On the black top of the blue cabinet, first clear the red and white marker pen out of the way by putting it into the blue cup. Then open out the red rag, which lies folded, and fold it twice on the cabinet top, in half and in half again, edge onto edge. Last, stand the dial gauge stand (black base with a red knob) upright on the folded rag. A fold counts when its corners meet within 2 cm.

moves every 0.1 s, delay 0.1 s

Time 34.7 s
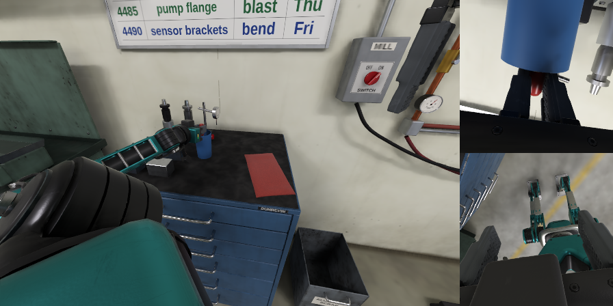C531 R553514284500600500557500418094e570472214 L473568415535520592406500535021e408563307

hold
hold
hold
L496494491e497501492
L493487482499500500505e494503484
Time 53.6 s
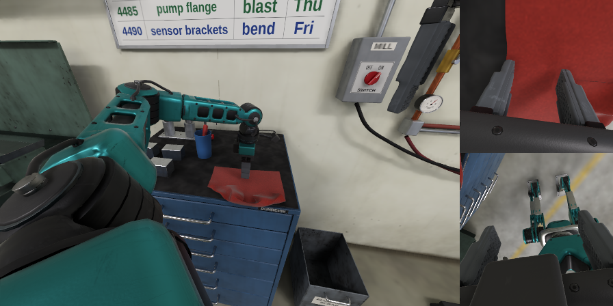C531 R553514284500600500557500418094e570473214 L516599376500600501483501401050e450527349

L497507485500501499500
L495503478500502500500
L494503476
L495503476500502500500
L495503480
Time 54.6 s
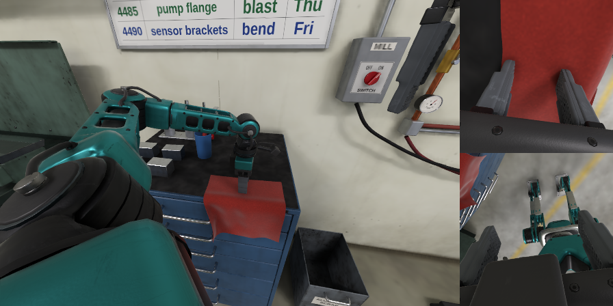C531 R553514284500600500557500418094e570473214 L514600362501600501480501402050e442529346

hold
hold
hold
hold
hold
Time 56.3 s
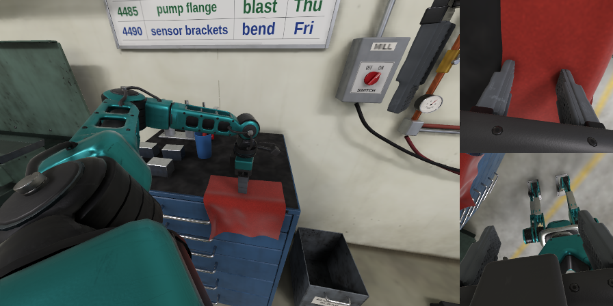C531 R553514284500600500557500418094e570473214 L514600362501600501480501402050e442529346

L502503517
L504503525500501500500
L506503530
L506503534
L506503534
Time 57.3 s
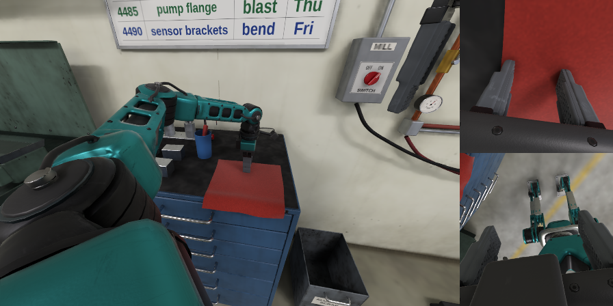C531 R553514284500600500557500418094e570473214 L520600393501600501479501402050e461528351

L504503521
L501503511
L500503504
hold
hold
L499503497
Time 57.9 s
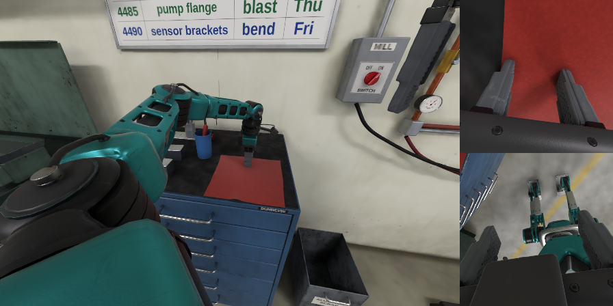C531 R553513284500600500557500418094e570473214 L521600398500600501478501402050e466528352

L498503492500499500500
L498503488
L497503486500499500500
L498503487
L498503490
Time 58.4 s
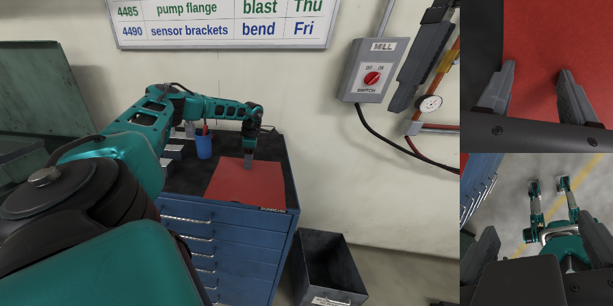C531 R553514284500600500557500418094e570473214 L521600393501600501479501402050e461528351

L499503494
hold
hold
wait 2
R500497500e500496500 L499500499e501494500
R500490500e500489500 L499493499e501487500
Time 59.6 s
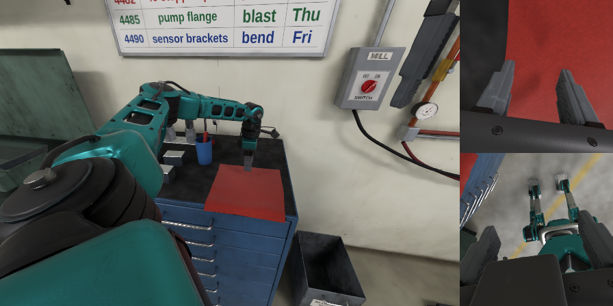C531 R553512284500600500557500418094e570471214 L520599391500600501480501402050e460526351

R500486500e502481500 L500487500e502482500
Re502488500 L500495500
hold
hold
hold
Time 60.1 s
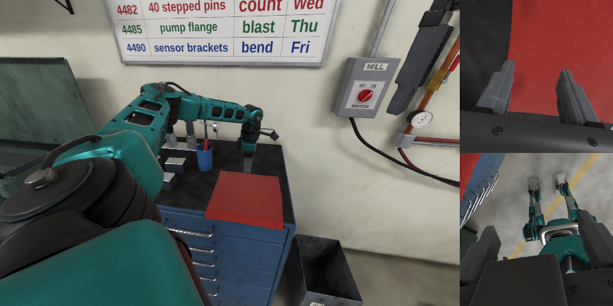C531 R553514284500600500557500418094e570473214 L520601391500600501480501402050e461527351

hold
R501509508502505503486 L502499494498495496497
R502518517504510507461 L504500487497491492494
R503527524505514510500 L506501480495487488500
R504529527506516510500 L507500478494485486500
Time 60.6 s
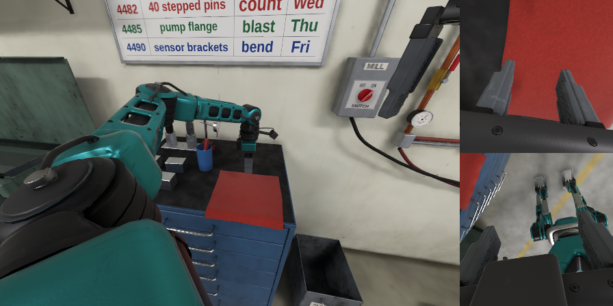C531 R553519289493600504549507413086e574476216 L521601387509600498489499401044e454528350

R502519518505510507500 L505500486496491491500
L502500495499497497500e492509499
Le495511500
R500499500500500500500e499499499 Le497510499
R500500500e497497500
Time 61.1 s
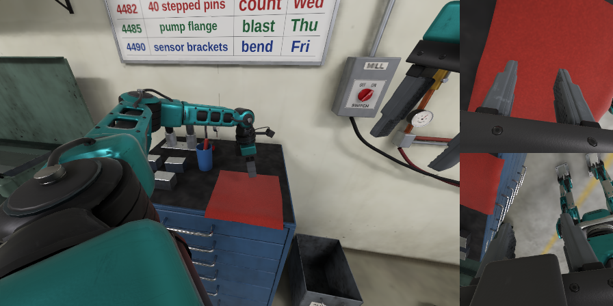C531 R554526295486598511537516408055e576479218 L523601382520598495500495400044e449533349

Re498498500 Le498509499
L500499500
R500501501500501500487 L499500500500500500497e498509498
R501512510502507504500 L502499492498494494497
R501526522504514510500 L504501482495487488500
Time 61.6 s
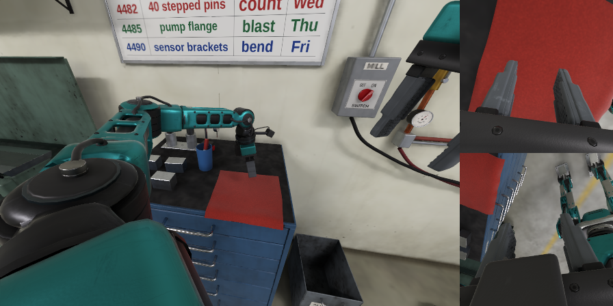C531 R554526296485598512535516408055e577479218 L523601381521598495501495400041e446537348

R500532527505518514500 L505500478494484484500
R499533527505519515500 L505500477494484484500
R498532526504519515500 L503500478494484484500
R498531525503519516500e511519508 L502500479493484484500
R497530523503519516500 L501500481493484484500
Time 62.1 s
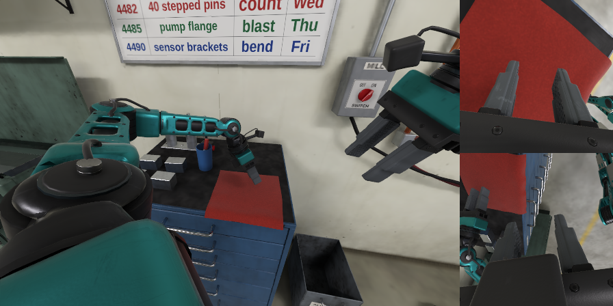C531 R554544310466590527496527404042e584490223 L525601370550587496527479406041e432534341

R496529521502519516500 L499500482494484485500
R495529519502519517500 L498500482494484485500
R495528518501518517500 L498500483494485485500
R495526517501518517500 L497500484494485485500
R494525515500517518500 L496499485494485485500
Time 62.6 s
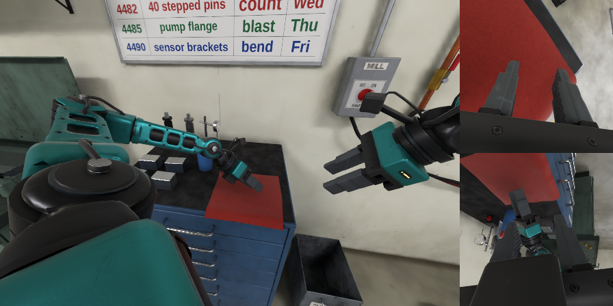C531 R551560321452576544455522413042e590503227 L524601360573568505545458421041e421530334

R494525513499517518500 L495498486495485485500
R494524513499517518500 L495498487495485486500e497488496
R494523511499516518500 L494498487494485486500e499491498
R494522510499516518500 L492498487495486486500e499496498
R494521509499515519500 L491497488495486485500
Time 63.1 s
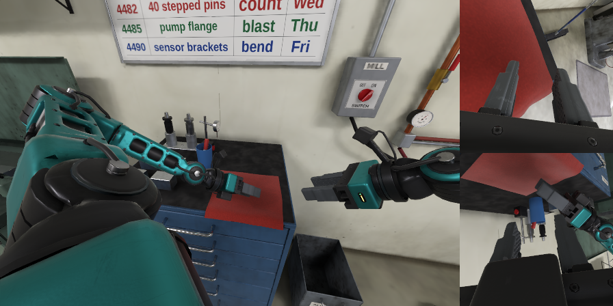C531 R548573329445559559426499433042e595518228 L521600352585548522551437442041e419525331

R494520507498515519500 L490498489494486486500
R494520506498515519500 L490498490495486486500
R493520505498514520500 L489498490495485486500
R494519503498514520500 L487498490495485486500
R495518502498514520500 L486498492495486486500
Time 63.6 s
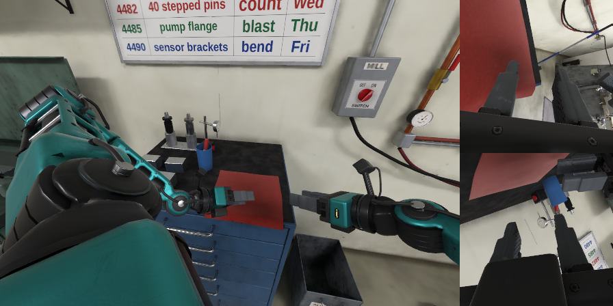C531 R545585332445541573417466456042e597539226 L515599346586528542545419463041e421528333

R495517501498513520500 L486499492495486486500
R495517500498513520500 L485499492495486486500
R495516499498513521500 L484500492495486487500
R495514498498513521500 L483500493495486487500
R496513496498512521500 L482501493495486486500
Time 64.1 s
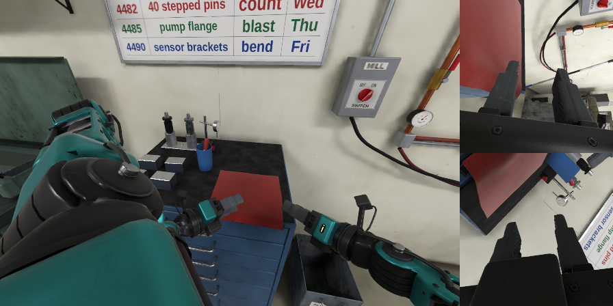C531 R542594332453524585428433479042e594564219 L506599341577512562530406482041e427537338

R496512495498512521500 L481501493495486486500
R496512494499512522500 L480502494495486488500
R496512493499512522500 L479504494496487489500e508523501
R496514491499512521500 L479508494497490490500
R496515489500511521500 L479512493498493493500
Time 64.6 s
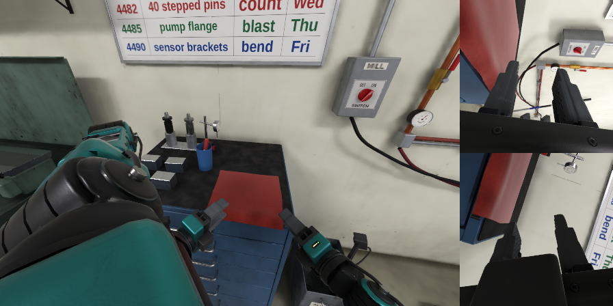C531 R540601329467510594459409495042e580589207 L494600338561503579509401496041e433549340

R497516488500511522500 L480514493498495495500e501518495
R498517488500511521500 L479516494498496496500e498516493
R497515489500510518500 L482514495499497497500e497513493
R498512492500508514500 L486511496499497498500e495510493
R499507495500505509500 L491507498e495506494
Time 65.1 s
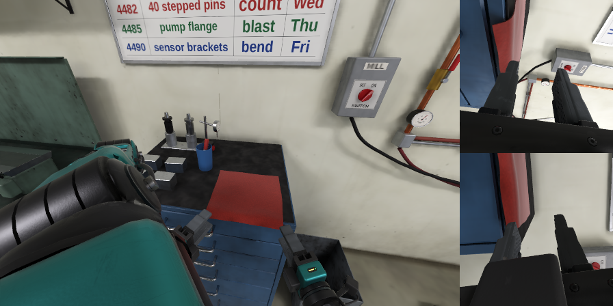C531 R538609323484501599495400500042e556605195 L484608334554500584501400500041e433557337

hold
hold
hold
hold
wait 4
R501507505 L501507502
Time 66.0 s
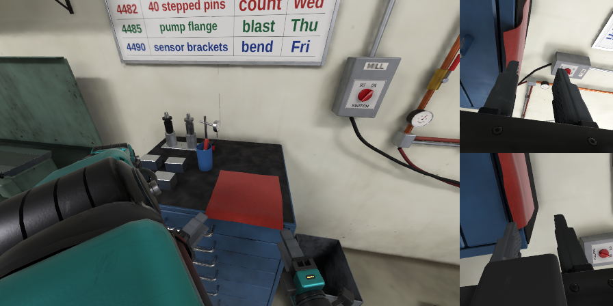C531 R538610322487500599500400500042e554606194 L482609334553500585500400500041e432557336

R502513510e499498511 L501514506e499508496
R502516515e499497517 L502518510e497508495
R503516519e498496522 L502519513500500500500e498506496
R504512521e498494523 L503514517
R504507520e499493522 L503508518
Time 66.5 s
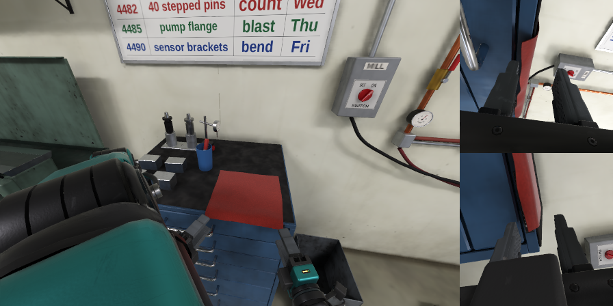C531 R539617329487500599500400500042e552604204 L483617339553500585500400500041e432560335

R503502518e499494519 L503502517
R502498515 L502497514
R502494510 L501493509
R501491505500500500495 L501492505500500500495
R501491503 L500493503
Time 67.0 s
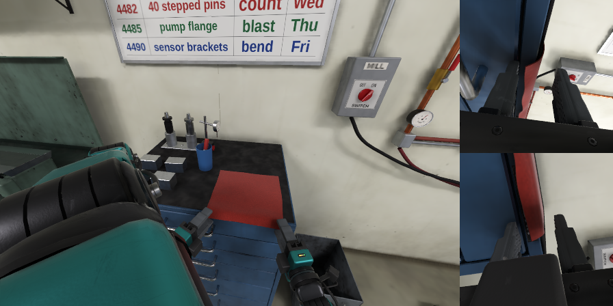C531 R541617337487501599500400501043e553601211 L485616346553500585500400500041e431556336

R501491503 L500495502
R501493503501500500495 L500498500500500500495
R500496503 L500500500
R500496503502500499495 L500501500500500500495
R500497503 L500502500
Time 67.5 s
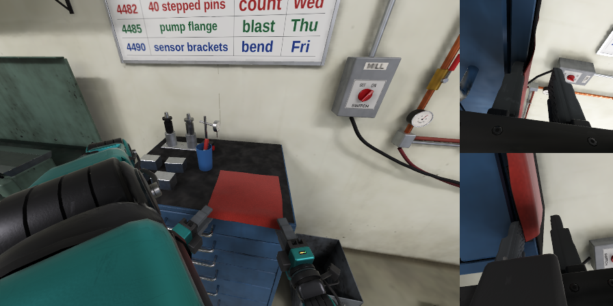C531 R541616337487501599501400501029e553601211 L484615347553500585500400500027e431555337

R500500502501500500495 L500502500500500500495
R500501502
R500499502501500500495 L500501500500500500495
hold
R500497502501500500495 L500500500500500500494
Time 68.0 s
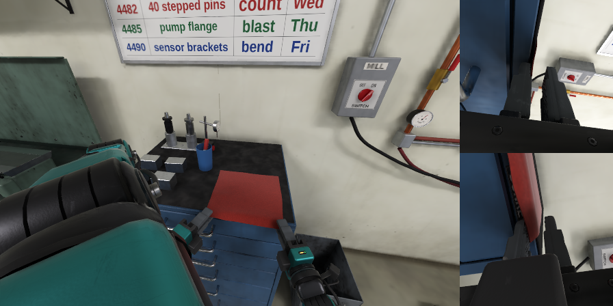C531 R541616337487500599500400500020e553601211 L484615347553500585500400500016e431556336

hold
R500497502501500500495
hold
hold
hold
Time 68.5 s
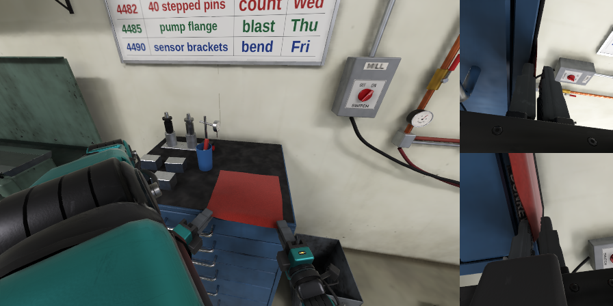C531 R541617337487501599500400501012e553601211 L484615347553500585500400500010e431556336

hold
R500497502501500499496 L500500500500500500497
hold
R500496502501500500497
L500500501500500500497
R500497502501500500497
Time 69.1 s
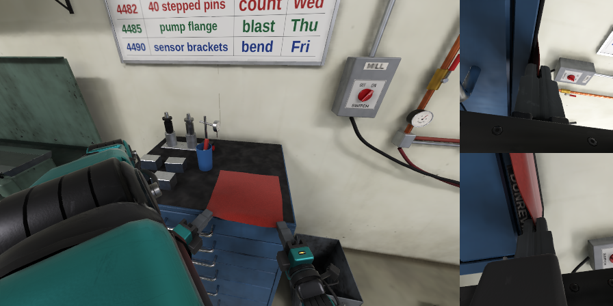C531 R541616337487501599500400501002e553601211 L484615347553500585500400500002e431556336

hold
hold
R500499501501499500504
L500501500500500500504
hold
L500500500
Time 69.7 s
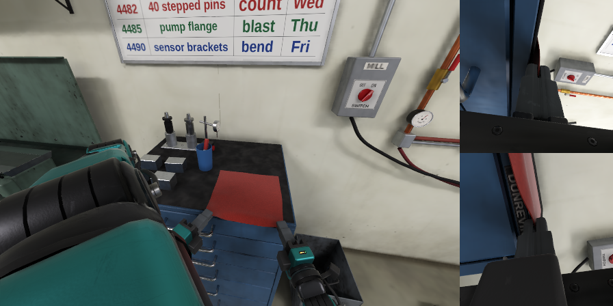C531 R541616337486500599500400500002e553601211 L484615347553500585500400500002e431556336

hold
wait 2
R501488504498500500500 L500489502499502500500
R502476506496500500500 L500477505497504500500
R503460510496500501500 L501467508496506501500
R502461510493500501500 L501460510497508501500
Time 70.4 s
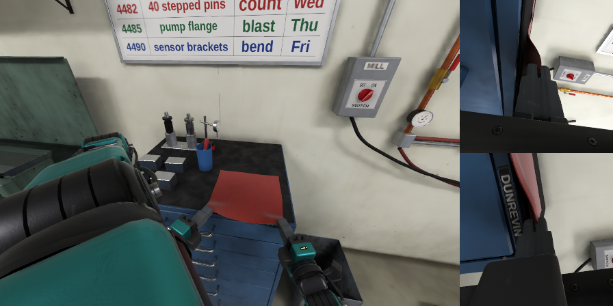C531 R541608339486504599501400504002e559599212 L485609348557503582501400503002e428544338

R502458508492500501500 L501456509499511500500
R502457507493500501500 L501455508500513499500
R502456508494500501500e518481517 L501455508501513499500
R501455507495500501500e515480519 L501455507502513499500
R500454504495500501500e515478518 L501454504501513499500
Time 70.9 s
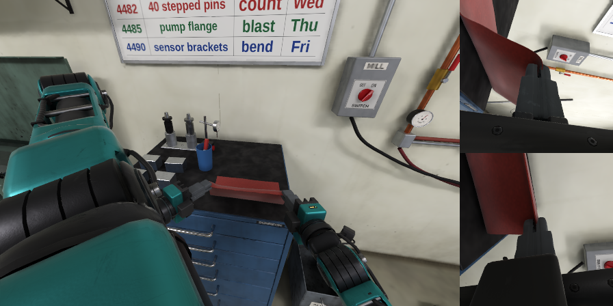C531 R542584344486516598503401516002e570588221 L485584353573503568501400504002e426510333

R500454500495500501500 L500454500500511499500
R500454496495500501500 L499454496500509499500
R500456493495500500500 L499456493499508500500
R500462495495501500500 L499462494499507500500
R501473499496501501500 L499472499499505500500
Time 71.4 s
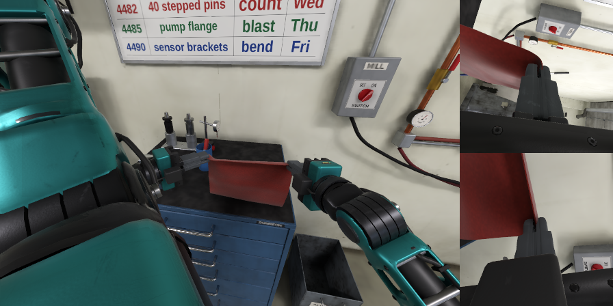C531 R542559342486525596504403526002e577576229 L485559352585504553501400505002e434482319

R502491510496500501500 L500491510497501500500
R504509520496500500500 L502509521496498500500
R506522530496500500500 L503522531494494501500
R507528536496500501500 L504528537492492503500
R507530537495501501500 L505530538490491504500
